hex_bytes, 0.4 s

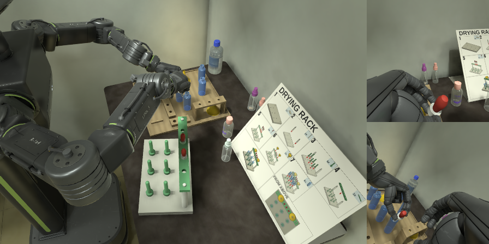R -32 623 688, 0 95 32, 61 -25 75, 26, tips 13 20 105, 20 59 105, 6 59 105, -8 34 56, -18 33 50. L -21 704 790, 37 76 -54, -89 13 -43, 12, tips 13 -24 104, 20 -51 105, 5 -46 105, -9 -34 51, -18 -34 46. Base. Camera 875, -1 75 67, 100 1 0

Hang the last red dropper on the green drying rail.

9029DA9D37D6856721AE38008008008008008008008008008008008008008008007C081A7B583B85C60FFFF800800800800800800800800800800800800800800800800800800
